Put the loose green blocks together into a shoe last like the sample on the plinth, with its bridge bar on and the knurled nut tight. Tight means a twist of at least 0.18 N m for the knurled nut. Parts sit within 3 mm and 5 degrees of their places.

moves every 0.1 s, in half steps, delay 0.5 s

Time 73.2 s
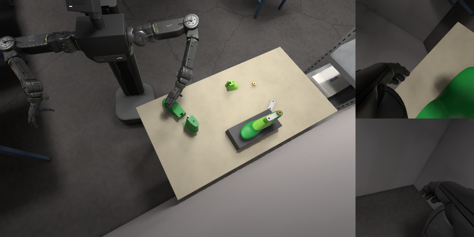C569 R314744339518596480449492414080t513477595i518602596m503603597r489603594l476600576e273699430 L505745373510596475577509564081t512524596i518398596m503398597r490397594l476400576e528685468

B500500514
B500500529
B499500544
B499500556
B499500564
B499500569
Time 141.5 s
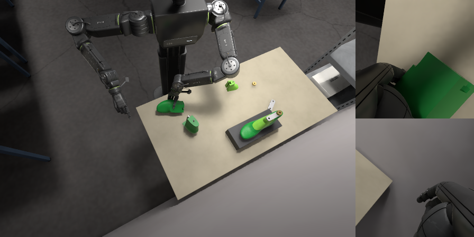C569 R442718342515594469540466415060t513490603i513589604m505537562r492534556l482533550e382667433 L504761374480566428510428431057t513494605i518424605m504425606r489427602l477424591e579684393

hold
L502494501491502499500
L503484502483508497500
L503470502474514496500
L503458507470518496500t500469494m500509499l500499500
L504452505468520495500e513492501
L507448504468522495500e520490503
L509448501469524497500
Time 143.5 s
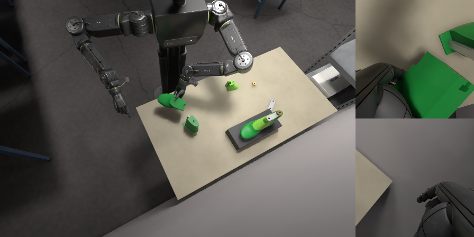C569 R442718342515594469540466415060t513490603i513589604m505537562r492534556l482533550e382667433 L508738370445523420489403480057t513492605i518423606m504424606r489425602l477422591e593677397

L528492482478532512500
L527498483481528512500
L524502487485524509500
L519502493491516506500
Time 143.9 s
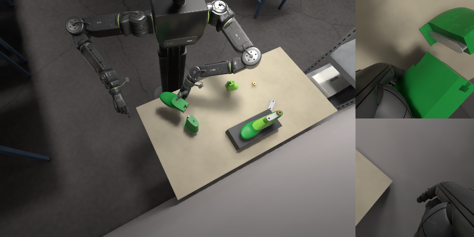C569 R442718342515594469540466415060t513490603i513589604m505537562r492534556l482533550e382667433 L511733368428507431492400498057t513492605i518423606m504423606r489425602l477422591e605673403

hold
hold
hold
hold
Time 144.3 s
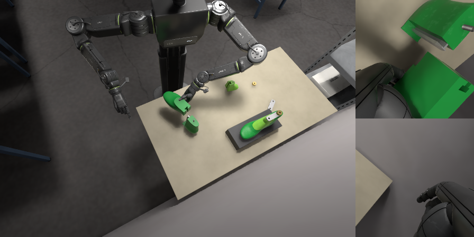C569 R442718342515594469540466415060t513490603i513589604m505537562r492534556l482533550e382667433 L515732365417496444499400509057t512492605i518423606m503423606r489425602l477422591e611674408

L501496503
Lt501470494i500519499l499501501
hold
hold
Ll500504501
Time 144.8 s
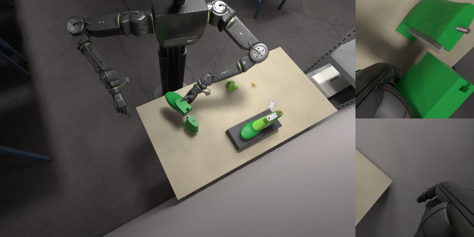C569 R442718342515594469540466415060t513490603i513589604m505537562r492534556l482533550e382667433 L516733364415493448501401512057t512492605i518423606m503423606r489425602l477422591e614676411

hold
hold
hold
hold
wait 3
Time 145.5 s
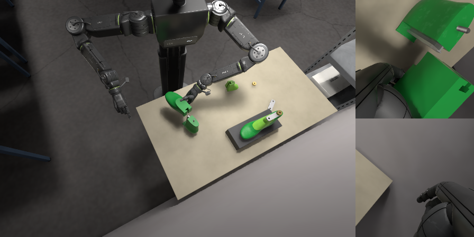C569 R442718342515594469540466415060t513490603i513589604m505537562r492534556l482533550e382667433 L516733364415493448501401512057t512492605i518423605m504423606r490425602l477425591e614676411

hold
hold
Lt502469494
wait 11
L509498496501502503500
L515500491
L519502484502504504500
L520502482502504504500
L515500488t503470494i499520500r500505500l501501500
hold
hold
hold
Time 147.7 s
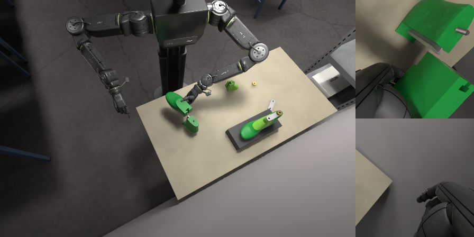C569 R442718342515594469540466415060t513490603i513589604m505537562r492534556l482533550e382667433 L517733363414492449502401511057t513492605i518423605m504423606r490425602l477425591e614676411

hold
hold
hold
hold
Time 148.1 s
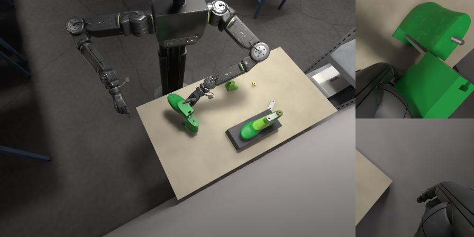C569 R442718342515594469540466415060t513490603i513589604m505537562r492534556l482533550e382667433 L520734360414492450504401510057t513492605i518422605m504423606r489425602l477425591e615675412

hold
hold
hold
hold
hold
hold
hold
hold
Lt501470493i499521499l499500500
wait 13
L502500501500498500500
L502504501498496499500t500470494m501511499
L502506501
L502506501497498501500
L501504503
L501502506
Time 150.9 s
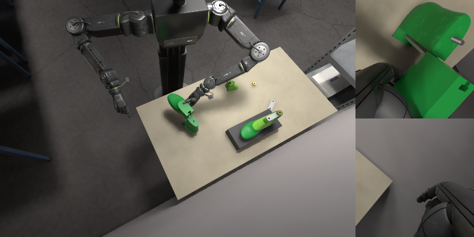C569 R442718342515594469540466415060t513490603i513589604m505537562r492534556l482533550e382667433 L520734360414492450504401510057t513492604i517422605m503423606r489425602l476425591e615675412

L500500507
L499500506
L499500506
L497500505
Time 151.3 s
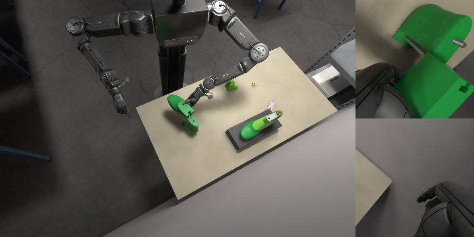C569 R442718342515594469540466415060t513490603i513589604m505537562r492534556l482533550e382667433 L520735360414492449503401511057t512492605i517423605m504423606r489425602l476425591e615677412

L500500504
L501502503
L503506502
L504508500t503470494l501500500
